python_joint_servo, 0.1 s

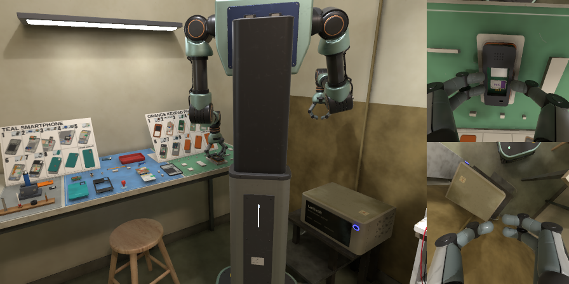R joints 16 16 97 16 -113 -76, 490 -322 230, 0 0 -100, 20 98 0, 13, tips 0 -15 130, 12 14 130, -12 15 131. L joints -2 2 84 3 -80 -51, 406 243 24, 3 -2 -100, -63 77 -4, 38, tips 0 28 129, 12 -28 130, -12 -28 131. Torso joints 907. Base. Camera -969 5 511, 95 17 -27, 17 -98 -3
right.servo_j([0.288, 0.274, 1.694, 0.287, -1.975, -1.333])
right.gripper.move(0.013)
right.move_thumb(0.000, -0.015, 0.130)
right.move_index(0.012, 0.014, 0.130)
right.move_middle(-0.012, 0.015, 0.131)
left.servo_j([-0.034, 0.029, 1.464, 0.052, -1.398, -0.892])
left.gripper.move(0.038)
left.move_thumb(0.000, 0.028, 0.129)
left.move_index(0.012, -0.028, 0.130)
left.move_middle(-0.012, -0.028, 0.131)
torso.move(0.907)
base.move(0.000, 0.000, 0.000)

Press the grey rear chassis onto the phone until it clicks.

right.move_index(0.012, 0.015, 0.131)
left.servo_j([-0.036, 0.030, 1.463, 0.053, -1.405, -0.883])
left.gripper.move(0.024)
left.move_thumb(0.000, 0.026, 0.128)
left.move_index(0.012, -0.026, 0.130)
left.move_middle(-0.012, -0.025, 0.130)
